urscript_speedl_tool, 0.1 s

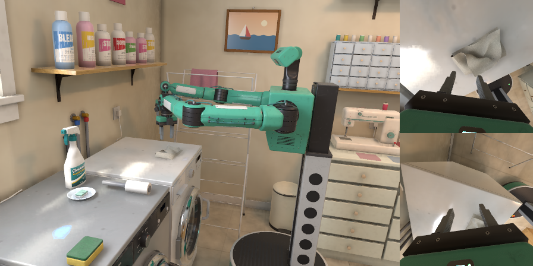R -224 444 1909, -4 98 -17, 97 9 24, 62. L -168 478 1604, 0 100 0, 83 0 56, 50. Camera 603, 1 27 96, 100 -4 0

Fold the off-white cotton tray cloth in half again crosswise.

speedl(in_tool([0.000, 0.000, 0.000, 0.00, 0.00, 0.00]), a=5) # right
rq_move(112) # right
speedl(in_tool([-0.019, 0.004, 0.035, 0.00, 0.00, -0.72]), a=5) # left
rq_move(154) # left
